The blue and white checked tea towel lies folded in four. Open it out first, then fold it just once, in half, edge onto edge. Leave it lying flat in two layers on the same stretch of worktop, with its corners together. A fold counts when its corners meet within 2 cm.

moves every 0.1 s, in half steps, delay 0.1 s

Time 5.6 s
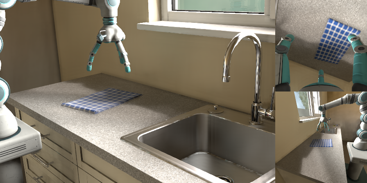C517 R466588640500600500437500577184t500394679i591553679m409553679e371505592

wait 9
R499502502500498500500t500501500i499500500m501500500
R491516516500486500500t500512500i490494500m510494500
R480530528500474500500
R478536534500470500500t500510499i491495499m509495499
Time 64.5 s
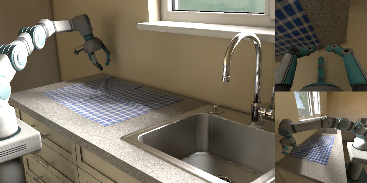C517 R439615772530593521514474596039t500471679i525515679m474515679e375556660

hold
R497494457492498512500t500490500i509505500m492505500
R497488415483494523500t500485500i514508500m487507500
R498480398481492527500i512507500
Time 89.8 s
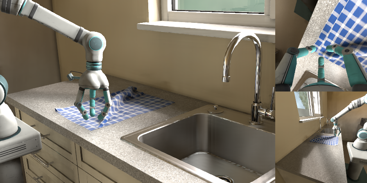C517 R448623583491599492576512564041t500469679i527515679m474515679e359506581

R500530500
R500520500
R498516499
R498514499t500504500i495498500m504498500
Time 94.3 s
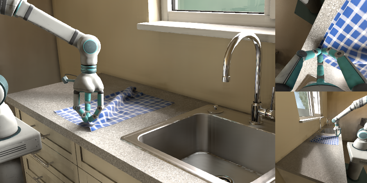C517 R442626581491599493576512564003t500490678i510506679m488503676e354506580

R496500498
hold
hold
R499512497
R497524497
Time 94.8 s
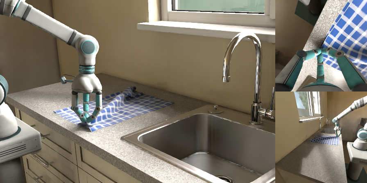C517 R441626581491599493576512564003t500490678i510506679m488503676e353506579

R497524497
R499518497t500523484
R500510496t500514490i478487483m518493487
R500504496t500495498i499500495m500504498
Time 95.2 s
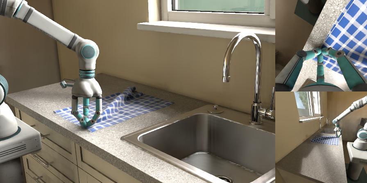C517 R441630580491599493576512564003t500490678i510505679m488503676e355506580

R499504493t500481501i515509500m488511503
R500504491t500479502i518511501m485513504
R501500492498500499500t500483502i519512503m486510504
R501500494t500495500i514509502m490507502
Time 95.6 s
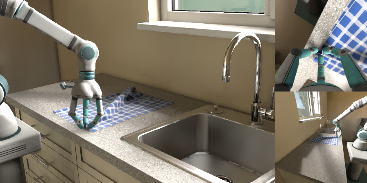C517 R441631579491599493576512564027t500474679i519511677m481511677e356506580

R501502494i510506502m492505502
R501502494m493504502
R501502494t500501500
R501502494i504503502m495502502
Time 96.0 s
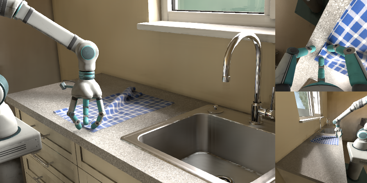C517 R441630577491599492576512564044t500468679i529517678m474516678e355506580

R501502494i502502502
R501502492m496501502
R500504491i499500501
R499504493i499500501
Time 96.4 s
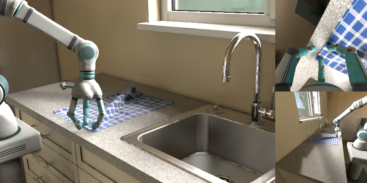C517 R442630576491599492576512564047t500469679i532518679m472517678e355506580

Ri498499501m497500502
R499502497i498499501m497499502
R499494497i497499501m498499502
R499482497500500500500i497499500m498499501
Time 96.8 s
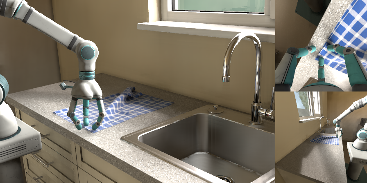C517 R442630575491599492576512564046t500469679i530517680m472517680e355506580

R498454499509500491500i498499499m500499500
R498436499515500482500i499499499m503499498
R498454499511500485500
hold
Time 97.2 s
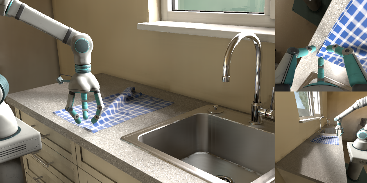C517 R442621575498600498576503565044t500469679i527516679m471516680e346506578

Rm501500500
Rm501500500
R506498505i499499499
R533490528500496500500t500503499i495497498m505497498
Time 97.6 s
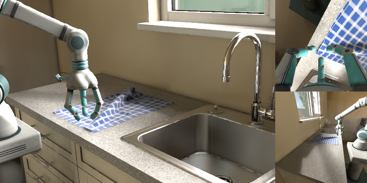C517 R442620575501600500576500565043t500469679i527516679m473515679e343506578

R562484552500492500500t500499500i499499500m501500500
R574482564499492502500t500503499i496498499m504498498
R575482567502492501500t500500501i502501501m499501501
R573486571503490499500
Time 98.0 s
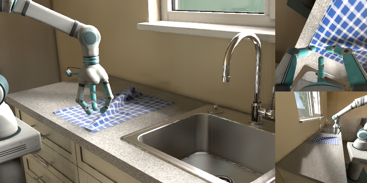C517 R453617585500600499573501568038t500470678i524514678m475514678e354505580

R571492572501490498500
R569498575501490498500
R568500577503488499500
R566502578503488499500
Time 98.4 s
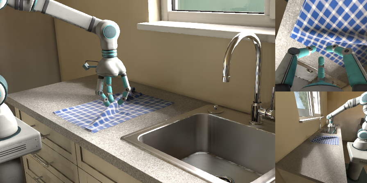C517 R467615598500600499569501572039t500470679i525515679m475515679e370507585

R564504577501488498500
R565504580501488498500
R565504580503488499500
R563506579503488499500
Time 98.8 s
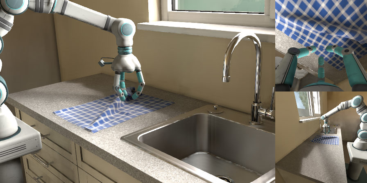C517 R483615618499600499561501579039t500470679i526515679m475515679e385512594

R563506579501488498500
R564506577501488498500
R564506577503488499500
R562510572503490499500
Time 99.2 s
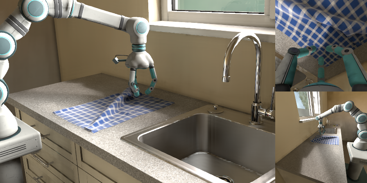C517 R497617636499600499553501585039t500470679i526515679m475515679e399521604

R554518566501492498500
R541532549
R529542533
R516530518
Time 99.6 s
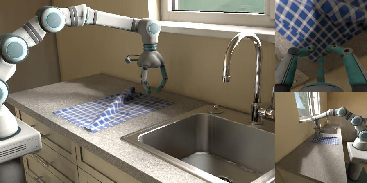C517 R509621650499600499548501588039t500470679i526515679m475515679e411533613

R504508506503498497500
hold
hold
R504516500
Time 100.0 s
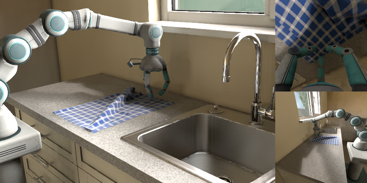C517 R511625652500600500548500588039t500470679i526515679m475515679e412535614

R507532499
R503534497
R503520499t500506500i496497500m505497500
R498510499
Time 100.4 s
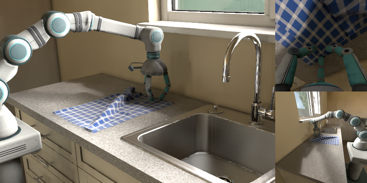C517 R512630652500600500548500588039t500470679i526515679m475515679e414537614

R495504498t500506500i495497500
R495504498t500506500i495498500m505497500
R495504498t500506500i495498500m505497500
R493504497t500506500i495497500m505497500
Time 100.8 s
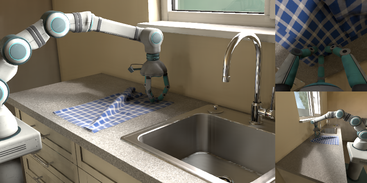C517 R511631652501600500548499588027t500477679i521512679m480512679e413537614

R493504497t500506500i495497500m505497500
R495504498t500506500i495497500m505497500
R495504498t500506499i495497499m505497499
R495504498t500506499i495496499m505497499
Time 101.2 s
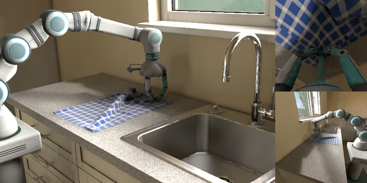C517 R510630651501600500548499588014t500485680i515509679m485509679e412536614

R495504498t500506500i495497500m505497500
R493504497t500505500i496497500m504497500
R493504497t500506499i495497499m505497499
R493506497t500502499i494496499m502498499
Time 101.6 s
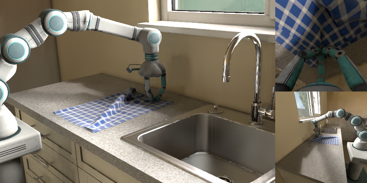C517 R510630650501600501548499588005t500490680i511507680m489507680e412535613

R493506497t500507496i492495495m509494495
R493506497t500518490i480488486m521487486
R493506497t500527483i470482475m532481475
R495506498t500529481i467480471m534480471
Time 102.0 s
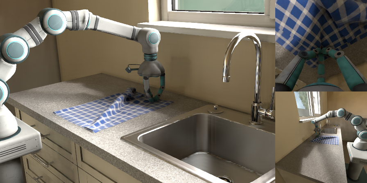C517 R509630650501600501548499588003t500491680i510507680m490507680e411534613

hold
hold
R501494494499502502500
R505482489
R513478486500504500500
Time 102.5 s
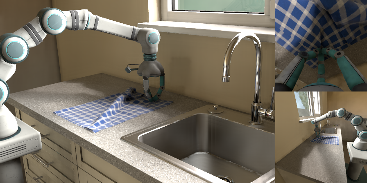C517 R508630649500600500548500588002t500491680i509507680m490507680e411533613

R518480484500506500500
R512490488
R504496495
hold
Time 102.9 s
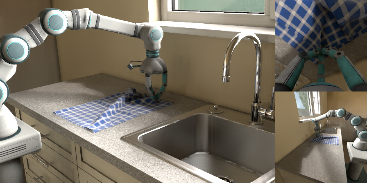C517 R511626646500600500551500586002t500491680i509506680m490507680e412534612

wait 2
R512498488500504500500
R525498478500508500500
R529500476500508500500
R525502478500506500500
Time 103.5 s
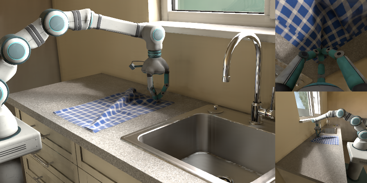C517 R514626644500600500553500585002t500491680i509506680m490507680e414535611

R524502480500506500500
R521502483
R521502483500504500500
R518504484498504499500
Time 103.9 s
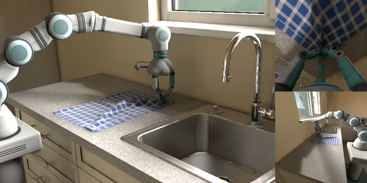C517 R519626640500600500557500582002t500491680i509506680m490507680e418539610

R510502492
hold
hold
hold
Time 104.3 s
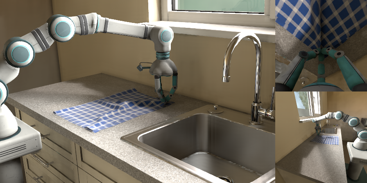C517 R522627638500600500558500581002t500491680i509506680m490507680e419540610

R500500500
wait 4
R500510500
R498518499
R498520499
R500514500t500528481i468480472m533480472
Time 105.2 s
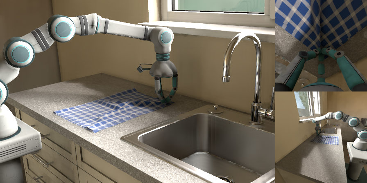C517 R522628638500600500558500581002t500491680i509506680m490507680e420541610

R502508501t500517487i478486481m523486481
R504506502t500495496i499498494m501498494
R505506502t500481499i514507499m486507499
R505502502t500479501i517510501m483510501
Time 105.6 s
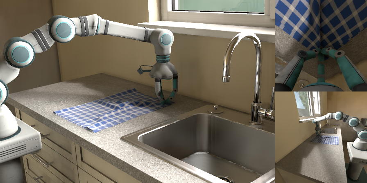C517 R522631638500600500558500581003t500490678i510506678m490506678e420542610

R506500501t500480502i517510503m483510503
R506500501t500487501i508505501
R504502500t500492501i503502501m494504501
R504502502t500497500i500501500m498501500
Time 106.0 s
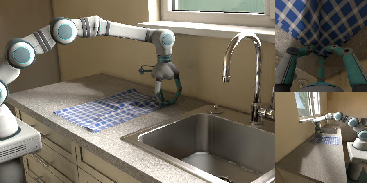C517 R523631638500600500558500581042t500467678i526515678m474515678e421543610

R506502501t500508498i492495497m509495497
R506502501t500517494i482490491m519489491
R506502501t500524489i473485483m528484483
R505500502t500517492i480489487m520488487
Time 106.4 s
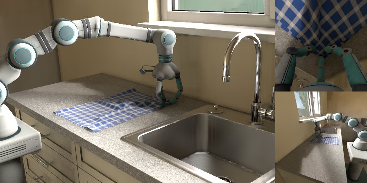C517 R524631638500600499558501581027t500473676i518510675m481511675e422545611

R505498502t500505499i494497498m506497498
R505498502t500497504i500502503m500502503
Rt500494504i503504504m497504504
R503498499t500495504i503504504m497504504
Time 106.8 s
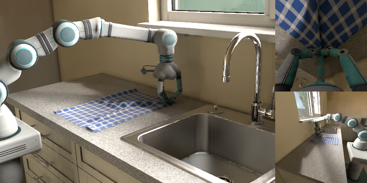C517 R526631639500600500558500581004t500485672i510503670m490503670e423546611

R501490498t500496503i504503504m496503504
R498480499t500497502i504503503m496503503
R493464497t500491503i512507504m488507504
R488454492i512507503m488507503
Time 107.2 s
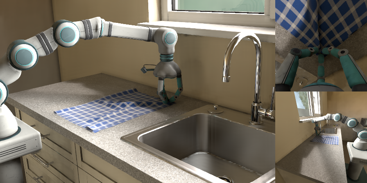C517 R526629639500600500558500581016t500479677i514508676m486508676e423546611

R480456486502494501500
R470466484502486501500
R460474482500482500500
R455478484500478500500
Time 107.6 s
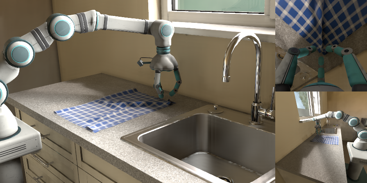C517 R521620636500600501554499584039t500471679i525515679m475515679e418538608

R453482483499474502500
R455486484499474502500
R472492489499484502500
hold
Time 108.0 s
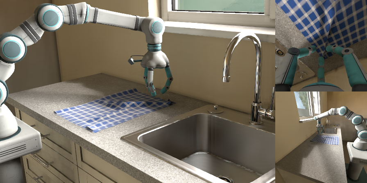C517 R511616632500600501537499593040t500471679i526515679m474515679e409528605

R498502499
R500498500
hold
hold
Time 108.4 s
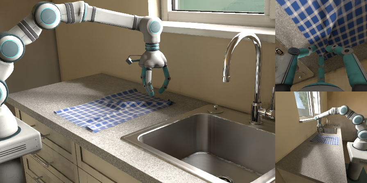C517 R510616632500600500535500594040t500471679i526515679m474515679e408527604

R509506515500514500500t500506500i496498500m504498500
R518514528500528500500
R519522531500528500500t500505500i496498500m504498500
R514526526500524500500t500502499i499499499m501499499
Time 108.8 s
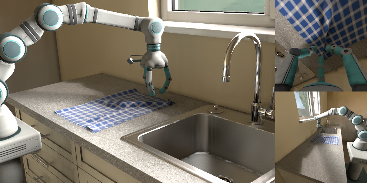C517 R512617635500600500545500589033t500475679i523514679m477514679e411530606

R511532520500520500500t500505498i494496497m506496497
R508536512501514498500t500501500i498499500m502499500
R504538506t500503499i496498499m504498499
R502536501t500507497i491495496m509495496
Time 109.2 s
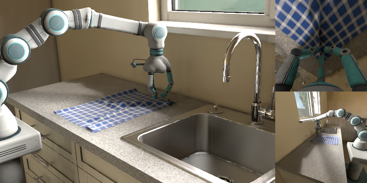C517 R515623639499600500557500582024t500479678i520511677m480511677e414534609

R500528500t500498501i501500501m499500501
R500518500t500493502i506503502m495503502
R502510501
R504502502t500493500i506504501m493504501
